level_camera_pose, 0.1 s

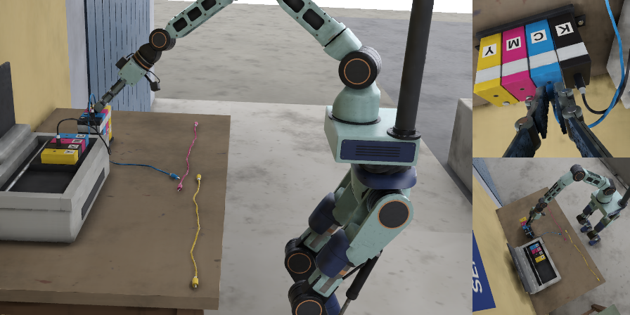R -389 582 1855, -67 74 1, -1 0 -100, 11. Base. Camera 737, 2 37 93, 100 -4 0
R403646714433574501499500400011 B500500500

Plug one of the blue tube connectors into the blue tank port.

R403647714433574501499500400000
